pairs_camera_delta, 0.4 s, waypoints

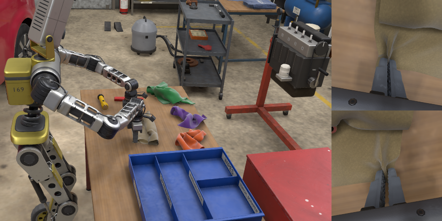R -158 150 1995, -7 87 49, 23 49 -84, 7. L -200 46 2175, -7 87 49, 23 49 -84, 2. Base. Camera 1130, 7 -87 -49

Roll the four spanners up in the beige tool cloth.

R: position x=-2 y=+1 z=+4 rotation rx=+0.0 ry=-0.1 rz=+0.1 | L: position x=+0 y=+4 z=-1 rotation rx=+0.4 ry=+0.0 rz=+0.2 grip=-2 | base forward=+0 left=+0 turn_left=+0.0
